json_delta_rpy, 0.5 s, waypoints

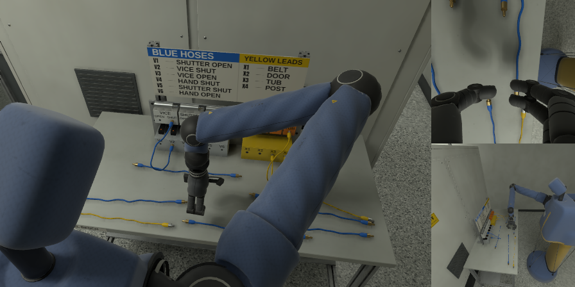R 572 -119 77, 1 0 -100, -100 6 -1, 23, tips 0 -23 159, 15 21 160, -15 22 160. Base. Camera -105 -270 1073, 70 10 -71, 14 -99 0

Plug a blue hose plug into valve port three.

{"arm": {"position": {"x": -44.2, "y": 43.4, "z": -17.0}, "rotation": {"roll": 0.1, "pitch": 0.2, "yaw": 6.2}, "thumb": {"thumb_x": 0.0, "thumb_y": 0.0, "thumb_z": 0.6}, "index": {"index_x": 0.0, "index_y": -0.1, "index_z": 0.1}, "middle": {"middle_x": 0.0, "middle_y": 0.8, "middle_z": 0.2}}, "base": {"forward": 0.0, "left": -0.1, "turn_left": 0.0}}
